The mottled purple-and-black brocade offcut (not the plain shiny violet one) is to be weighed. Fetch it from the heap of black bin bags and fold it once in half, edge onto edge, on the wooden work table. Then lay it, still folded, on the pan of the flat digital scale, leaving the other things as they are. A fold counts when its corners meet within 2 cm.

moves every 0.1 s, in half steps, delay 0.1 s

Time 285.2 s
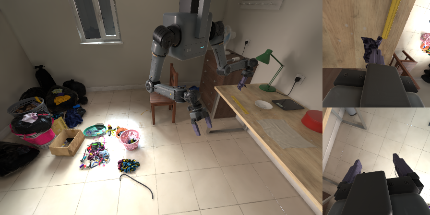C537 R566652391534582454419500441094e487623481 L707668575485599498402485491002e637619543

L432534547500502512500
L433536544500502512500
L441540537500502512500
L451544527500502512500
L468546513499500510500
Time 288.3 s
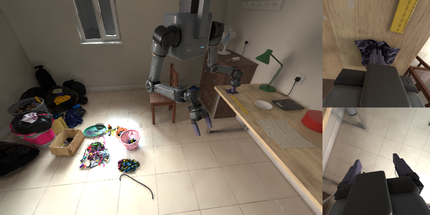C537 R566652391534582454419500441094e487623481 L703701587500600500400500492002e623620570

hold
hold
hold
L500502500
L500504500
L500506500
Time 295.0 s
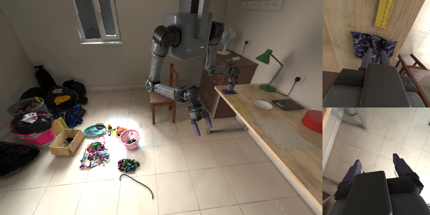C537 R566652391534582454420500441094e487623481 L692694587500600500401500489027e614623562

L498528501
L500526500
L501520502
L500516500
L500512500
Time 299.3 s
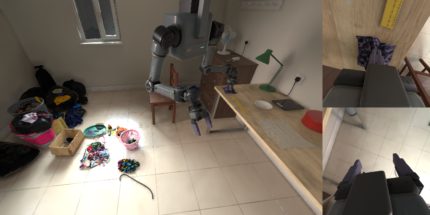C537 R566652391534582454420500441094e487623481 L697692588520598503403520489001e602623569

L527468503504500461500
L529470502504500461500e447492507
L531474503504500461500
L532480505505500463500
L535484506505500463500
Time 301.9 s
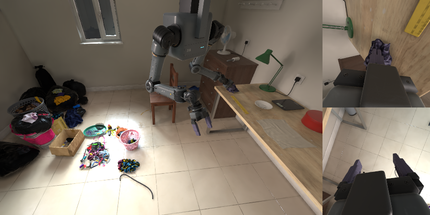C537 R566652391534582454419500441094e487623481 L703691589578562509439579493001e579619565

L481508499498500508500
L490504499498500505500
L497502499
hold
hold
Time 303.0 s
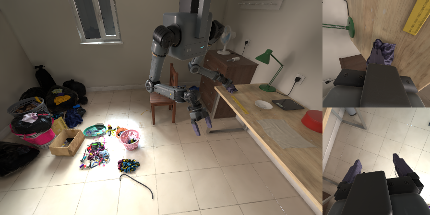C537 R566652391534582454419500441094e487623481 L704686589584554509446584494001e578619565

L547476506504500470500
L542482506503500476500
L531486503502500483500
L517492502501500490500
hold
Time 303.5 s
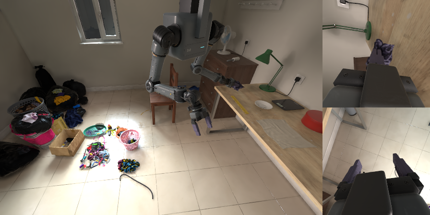C537 R566652391534582454420500441094e487623481 L715680590593534511466594496001e585621565

hold
hold
hold
hold
hold
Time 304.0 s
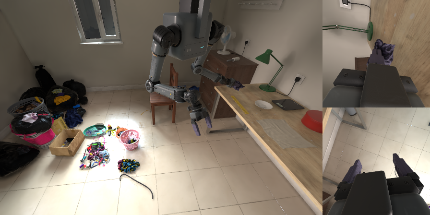C537 R566652391534582454419500441094e487623481 L715680590594534510467594496001e585621565

hold
L503504510
L506510519501500497500
L506516527
L505520525501498497500
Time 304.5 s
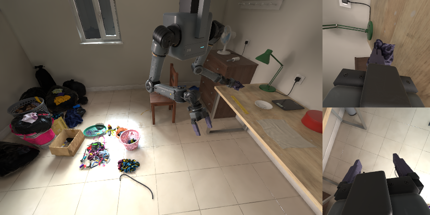C537 R566652391534582454420500441094e487623481 L715682593594533511468595497001e587621567

L496522514
L489520501501500502500
L484518495500500504500
L482518492
L483516489498500505500
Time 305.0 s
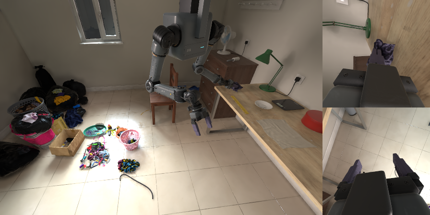C537 R566652391534582454419500441094e487623481 L713687595593534511467594497001e588621567

L483516489499500507500e490500490
L481514490499500507500e487500489
L480512488498500508500e484498493
L479512491499500510500e484496495
L479514491498500513500e484496495
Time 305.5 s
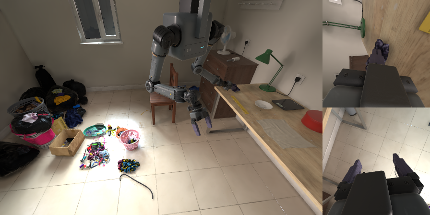C537 R566652391534582454419500441094e487623481 L708691592591540511460592495001e584621565

L478512489497500515500
L478510489498500517500
L481510490500502516500
L484510493498502513500
hold
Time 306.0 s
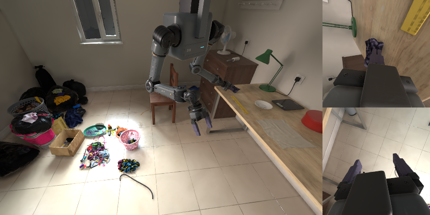C537 R566652391534582454419500441094e487623481 L702695589584553510447585494001e580620564

hold
hold
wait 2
L495504498500500509500
L489508497498500517500
L484510495496500523500
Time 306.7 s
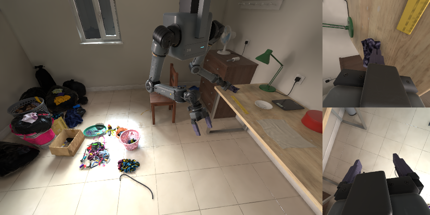C537 R566652391534582454419500441094e487623481 L701696589581558509442581494001e580619565

L481512495497500527500
L481512495498500529500
L482512496498500529500
L482512496496500530500
L484512495496500530500e519504505
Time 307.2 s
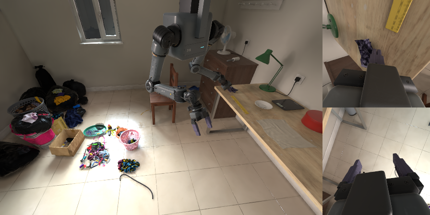C537 R566652391534582454420500441094e487623481 L696699588564577508424564492001e581619568

L489508497497500524500
L492506498497500520500
hold
hold
hold
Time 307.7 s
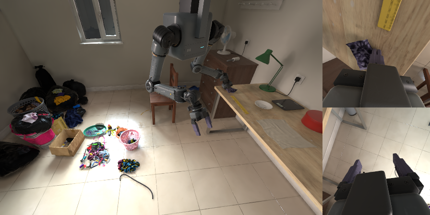C537 R566652391534582454420500441094e487623481 L693700587550587506414550490001e584620569

L499500498
L500500500499500503500
L500502500499500510500
L500502500498500517500
L499500498497500524500
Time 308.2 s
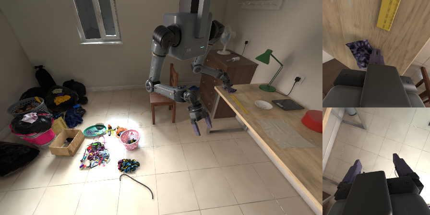C537 R566652391534582454420500441094e487623481 L693701587543590505411544490001e587620570

L499500498497500531500
L497502499496500534500
L497500499495500532500
L497500499496500530500
L499500498496500523500
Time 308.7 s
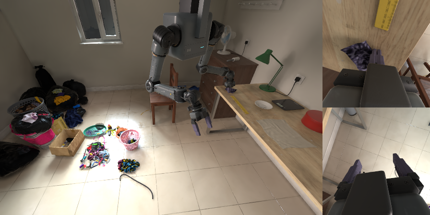C537 R566652391534582454420500441094e487623481 L692701587516599502402516489001e602622569

L499500498498500513500
hold
hold
hold
L494500501501504497500
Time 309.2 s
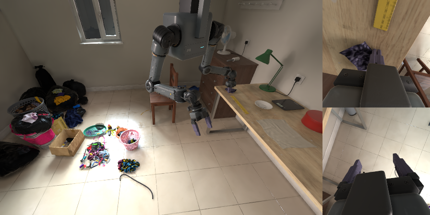C537 R566652391534582454420500441094e487623481 L692701587510599501401510489001e605623568

L484500500500510496500
L475500500500514496500
L474500498501518493500
L471500498501518493500e460496502
L470500499501518493500
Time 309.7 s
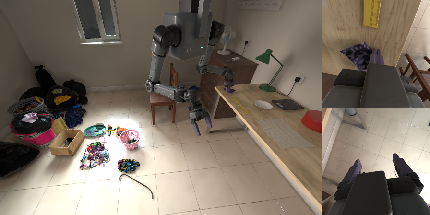C537 R566652391534582454419500441094e487623481 L686701587516599500401516502001e597622569

L471500498500518491500
L472500499498518492500
L472500499498516492500
L470500500497516490500
L470500500497516490500
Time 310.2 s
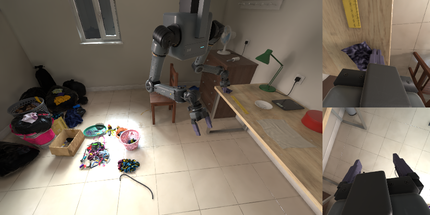C537 R566652391534582454419500441094e487623481 L678701586524597495405524518001e586620571

L471500502498514492500
L473500501499514489500
L472502499499514489500
L473502501498512492500
L482500501497508495500
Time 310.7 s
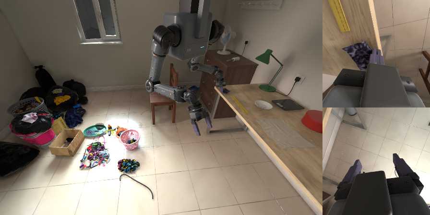C537 R566652391534582454419500441094e487623481 L670701586531595490410533530001e577616573

L493498499498504497500
hold
L498500501
hold
hold
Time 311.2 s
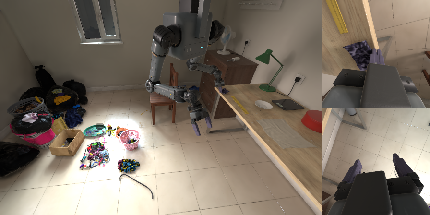C537 R566652391534582454419500441094e487623481 L669701587532594489411534531001e575616573

hold
Le500498509
Le496488534
Le497476557
L501500502e499470564
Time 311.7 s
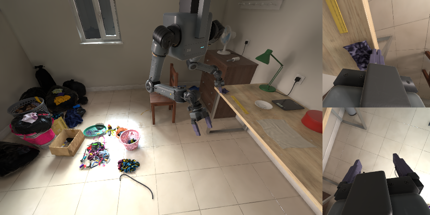C537 R566652391534582454420500441094e487623481 L669701587532594489411534531001e575613580

Le503470563
Le505470559
L493500499499498498500e494476535
L486500503499494494500
L479502503497492490500
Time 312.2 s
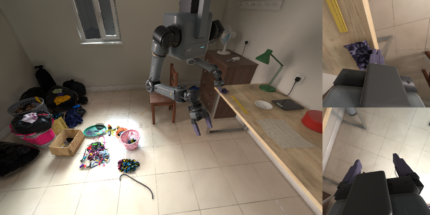C537 R566652391534582454420500441094e487623481 L668701587534593489411536529001e573606591

L480502502497492490500
L489502504
L497500502
hold
hold
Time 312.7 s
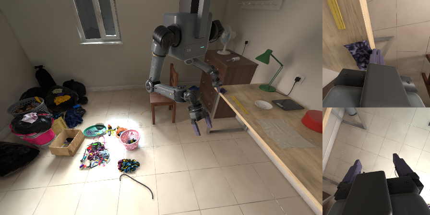C537 R566652391534582454419500441094e487623481 L665701587539592489412540525001e569605589

L498502501500500500510
L497502502500500500513
L494502501
L494502501500500500510
L496502500
L497502502
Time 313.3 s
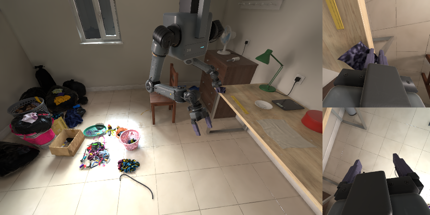C537 R566652391534582454419500441094e487623481 L664702588539592489412540525015e568605588

hold
hold
hold
hold
L497494499
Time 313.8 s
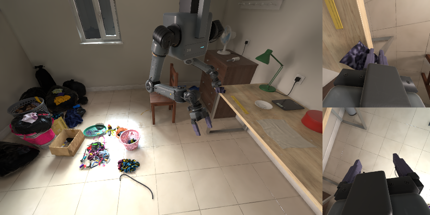C537 R566652391534582454420500441094e487623481 L663702588539592489412540525015e568605589

L494486501
L490480503
L490474503
L494472501499496503500
L502474499502492508500
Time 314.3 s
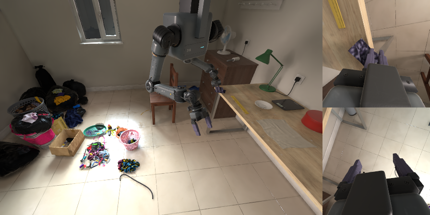C537 R566652391534582454420500441094e487623481 L661697588538592490412540525015e565602589

L513476495502488515500
L523476492503484521500
L525476491504482523500
L523476492504482523500
L518482492503486521500
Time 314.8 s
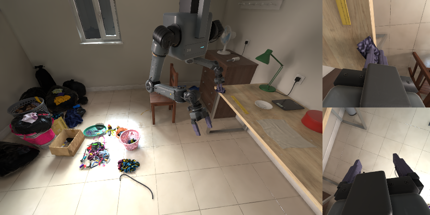C537 R566652391534582454419500441094e487623481 L666690587524597496404524512015e576607592

L516486496503488517500
L510492497
L502498499
L498500501
hold
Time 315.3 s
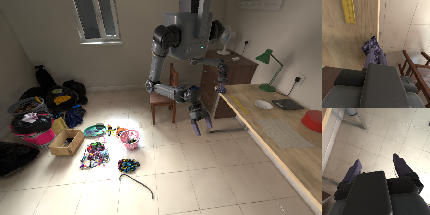C537 R566652391534582454420500441094e487623481 L668687586515599499401515506015e583609592

hold
hold
L500502504499494503500
L502502512499486503500
L504502516500480504500e513510490
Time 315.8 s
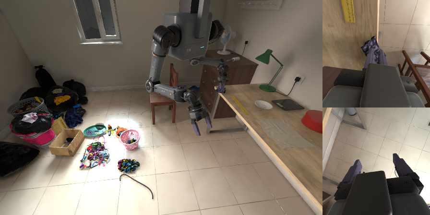C537 R566652391534582454419500441094e487623481 L669687587514599499401514503015e584610592

L503504519500478504500e517512489
L507506517500474504500
L509510516498470505500
L512512509498468505500
L512514505499466507500
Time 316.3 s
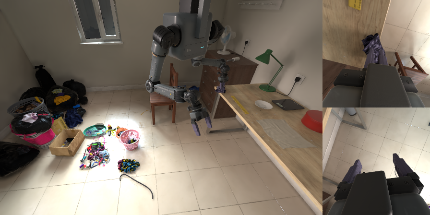C537 R566652391534582454420500441094e487623481 L670689591509600501403509478015e590613589

L510516501498468505500
L510518501498472505500
L509518504498476505500
L511518503500478504500
L508520502498482505500
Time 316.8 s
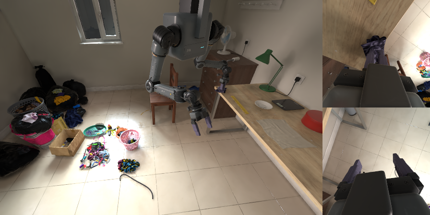C537 R566652391534582454420500441094e487623481 L673694592503600502412503452015e597616586

L504520500497488504500
L505518502497492504500
L504520503499494503500
L505518502500496500500
L501514502
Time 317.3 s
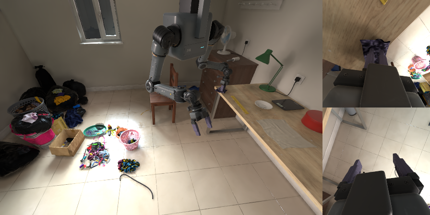C537 R566652391534582454420500441094e487623481 L675700592500600500417500444015e600616585

hold
hold
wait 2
L500502500
L500504500
L500504500
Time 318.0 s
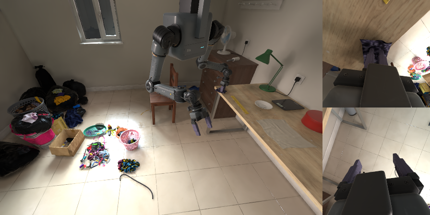C537 R566652391534582454420500441094e487623481 L675701593500600500418500443015e600616586

L500504500
L500504500
L502504499
L507504501
L510504501
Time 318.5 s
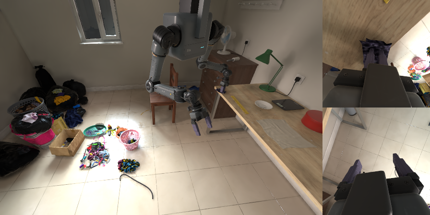C537 R566652391534582454420500441094e487623481 L675702593500600500418500443015e601616586

L512506500
L512504500
L511504499
L509504500
hold
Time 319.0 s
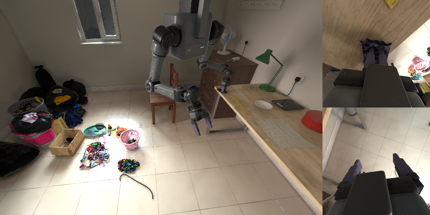C537 R566652391534582454420500441094e487623481 L678702593500600500418500443015e604616586

hold
hold
L500504500500502500500
L502504499500508500500
L506502499500514500500
L510502497500518500500
